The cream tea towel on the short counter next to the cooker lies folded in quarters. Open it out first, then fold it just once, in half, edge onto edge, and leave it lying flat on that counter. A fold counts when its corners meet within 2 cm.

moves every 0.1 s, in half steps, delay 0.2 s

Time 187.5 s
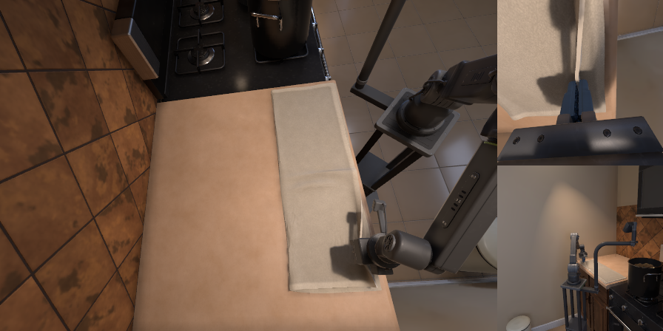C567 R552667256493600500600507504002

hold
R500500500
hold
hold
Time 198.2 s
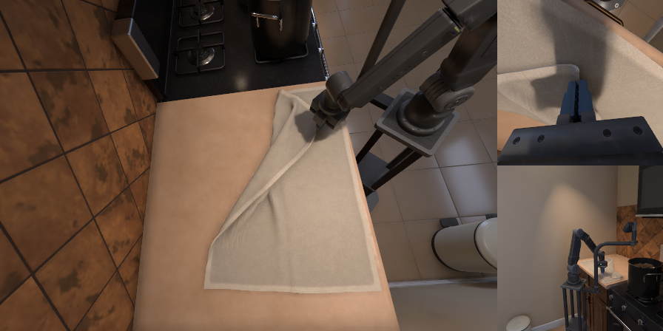C567 R538668353495600506565507425002

R492486502
hold
R500500500
hold
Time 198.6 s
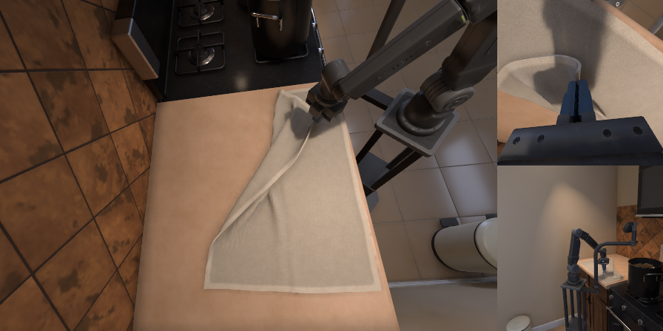C567 R535661355495600506565507425002

R498496500
R482480498500494500500
R462460495500486498500
R440442495500478498500
R424432497500474498500
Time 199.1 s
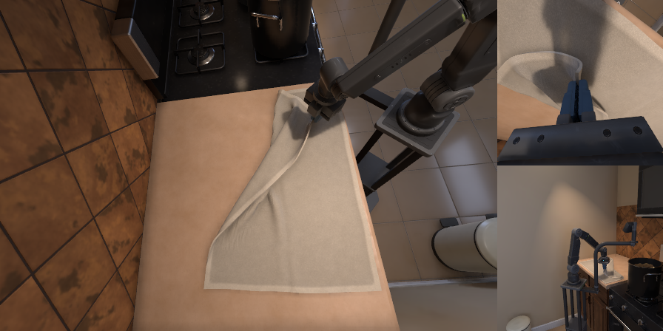C567 R532658354495600506567507427002

R412434501500472498500
R406442504500470498500
R402452510500470498500
R398462516500470498500
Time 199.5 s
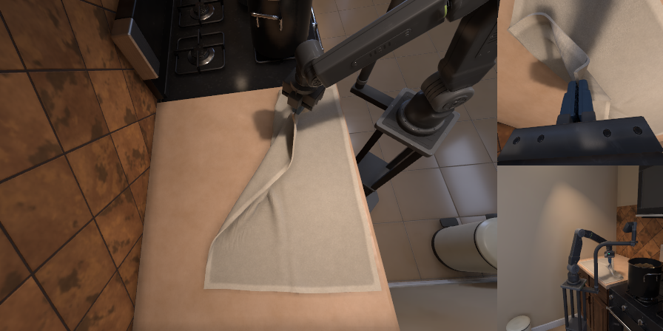C567 R516645354496600505580506440002

R396476524498472498500
R395488530498472498500
R395502536500470500500
R397514540500470502500
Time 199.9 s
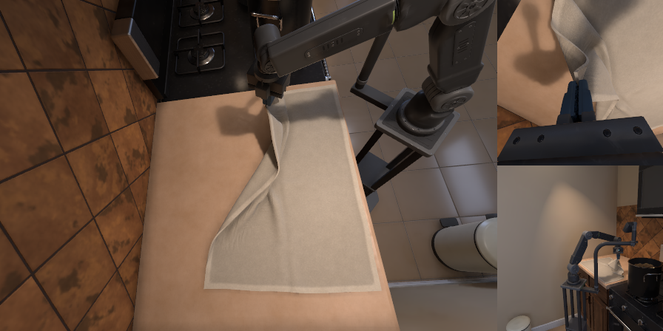C567 R494638358498600503591503459002

R401524544500470506500
R405532548500472508500
R409542551502472512500
R415550553504470516500
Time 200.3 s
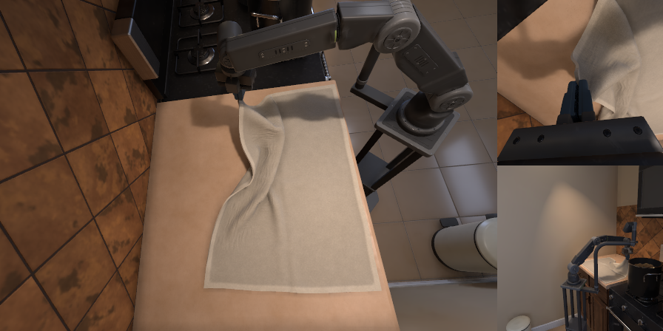C567 R473641367496600502598504479002

R421558553506470518500
R427566551506474520500
R437578543506482522500
R447584537506492522500
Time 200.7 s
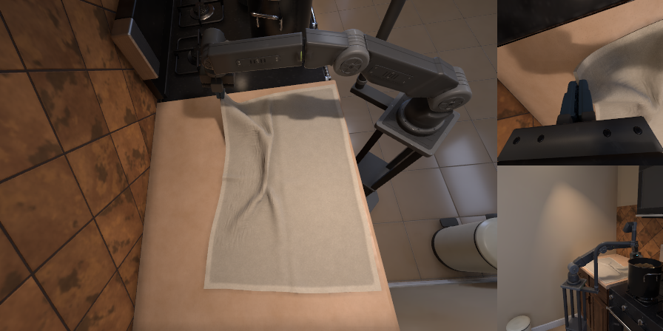C567 R456653378486599503599514500002

R464578525504498516500
R478562516502500510500
R490534506
R496510502500500502528
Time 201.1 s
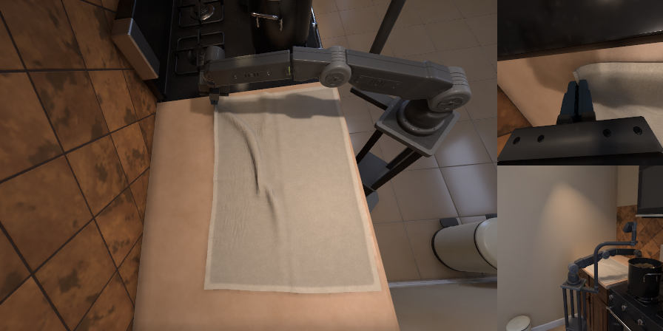C567 R447670385473596504596526506002

R498496500500500502500
R498496500500500502500
R494494500500500504500
R492494500500500506500
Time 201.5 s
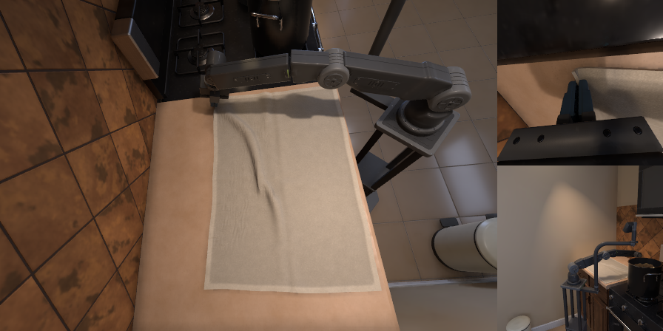C567 R446672385472596504596528506002

R490494500502500506500
R488494498502500506500
R482496498502500510500
R478494498502500514500
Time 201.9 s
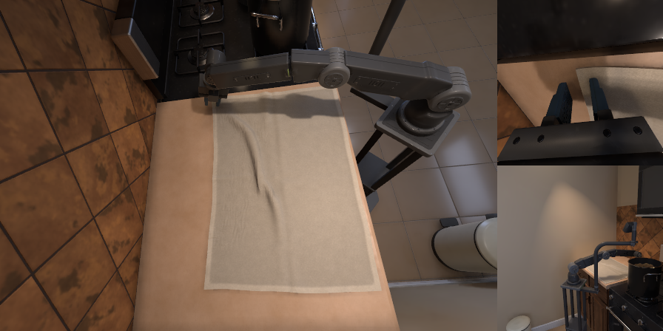C567 R444671385468595505595532506030

R484488500502500512500
R492480500
R500464500
R504454500
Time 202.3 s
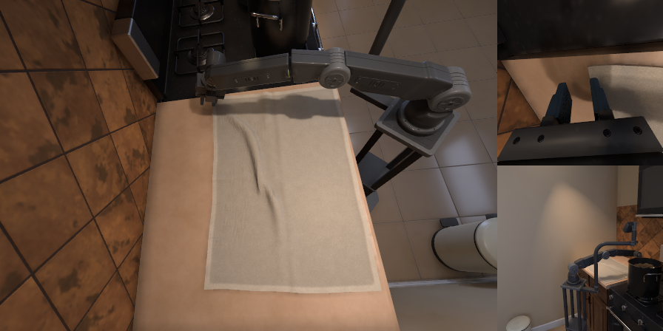C567 R440669385461592506592539507030

R504466500
hold
hold
hold
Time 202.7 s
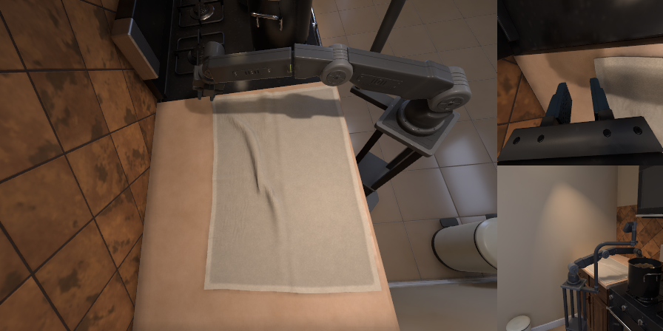C567 R441662385461592506592539507030

R518488474500500500516
R539478449500500498500
R559472423502494496500
R571478409506484494500
R578480397510476492500
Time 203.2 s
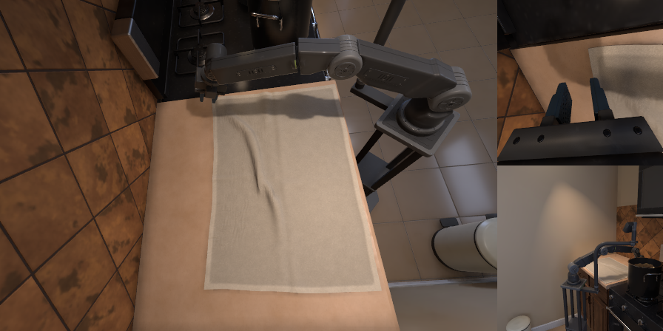C567 R445660379461592506592539507033

R580486397512472490500
R580490397512468488500
R580492397512466488500
R580494395510466488500
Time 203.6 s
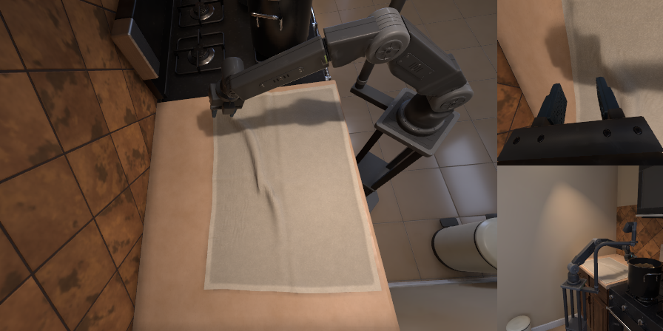C567 R460655359465593507591533523046

R578496395510468488500
R578498397510468488500
R580498397510466488500
R580498397508466486500
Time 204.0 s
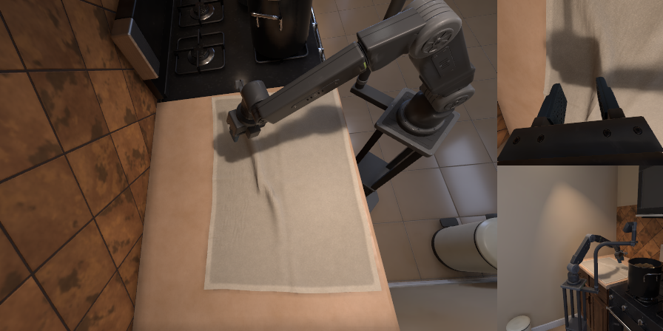C567 R477654337470595507585523547046

R578498397508468486500
R578500395508468488500
R580502395506466488500
R580502397506466488500
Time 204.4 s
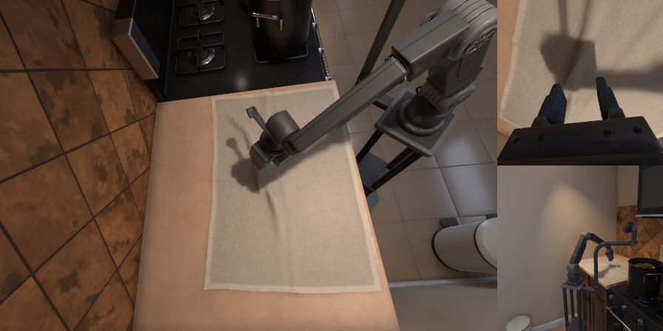C567 R494653315477597507572512568046

R578504397506466488500
R578504395504466488500
R578506397504466488500
R578508397504466488500
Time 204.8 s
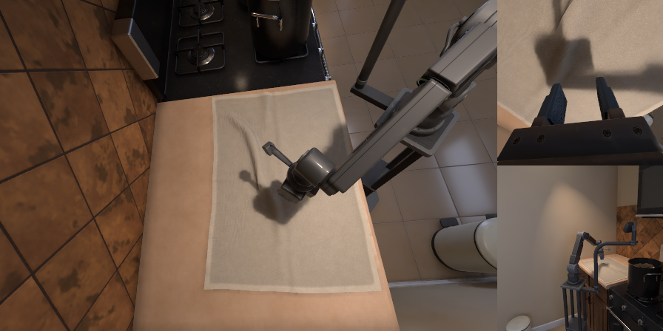C567 R511654293483598508553503584046

R578508395504466488500
R578510395502466488500
R578510397502466488500
R578514397502466488500
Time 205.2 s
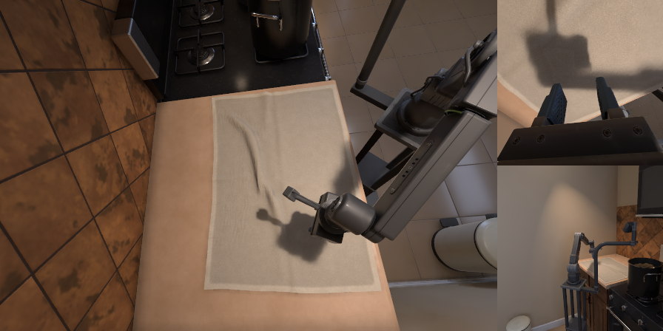C567 R528655271490599508531496595046

R578516399502466488500
R567516413500470490500
R551514433500476492500
R529510462500488494500
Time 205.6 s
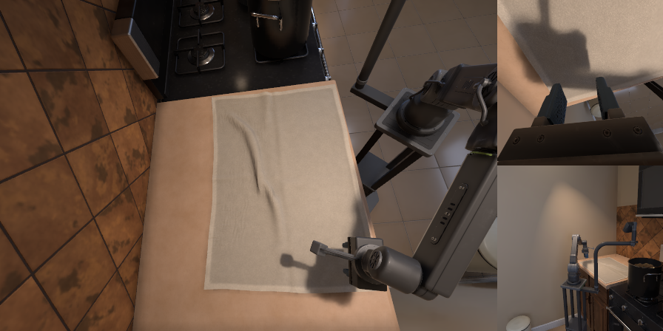C567 R545658250496600508505492600046

R510504486498496496500
hold
R498500500500500500500
hold
